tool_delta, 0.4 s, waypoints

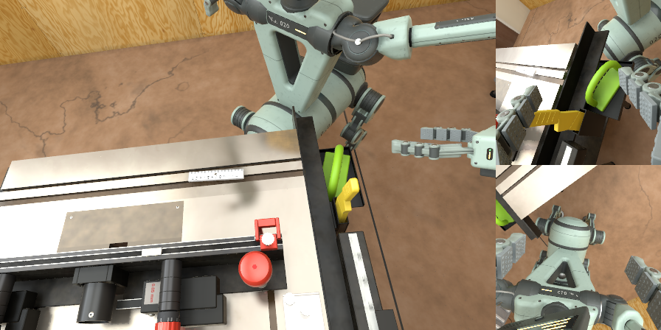R -153 344 569, 0 100 0, -74 0 67, 116. L 253 530 347, -66 53 53, 75 42 51, 95. Camera 723, -10 86 51, 99 12 0

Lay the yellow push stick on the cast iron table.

R500500500500500500500 L450500504535519462497
